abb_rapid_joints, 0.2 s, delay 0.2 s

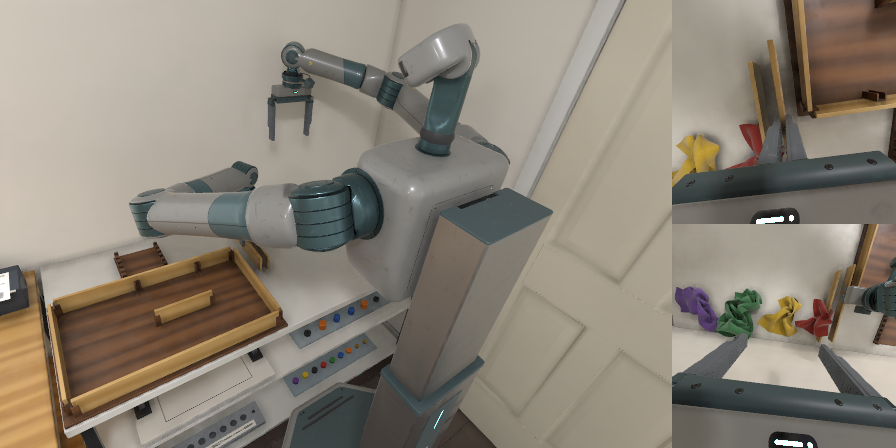R joints 99 16 -85 68 -85 100 -127, 718 -81 371, 0 0 -100, 0 100 0, 128. L joints 67 31 -85 96 70 -85 64, 601 148 54, 0 1 -100, 0 100 1, 7. Torso joints 798. Base. Camera -352 576 855, 63 -55 -56, -59 -80 12
T_ROB_R: MoveAbsJ [99.1,15.8,-85.2,67.8,-84.7,99.9,-127.2], vmax, fine, tool0;
T_ROB_R: g_MoveTo 128.0;
T_ROB_L: MoveAbsJ [67.0,31.3,-84.9,95.7,69.6,-85.3,64.5], vmax, fine, tool0;
T_ROB_L: g_MoveTo 7.2;
Set_torso [798.0];
Set_base [0.0,0.0,0.0];

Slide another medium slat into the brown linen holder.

T_ROB_R: MoveAbsJ [98.9,15.9,-85.3,68.0,-84.9,99.7,-127.1], vmax, fine, tool0;
T_ROB_L: MoveAbsJ [70.6,33.8,-83.3,100.0,73.3,-89.0,65.6], vmax, fine, tool0;
T_ROB_L: g_MoveTo 0.0;
Set_torso [800.9];
Set_base [0.1,0.1,0.0];
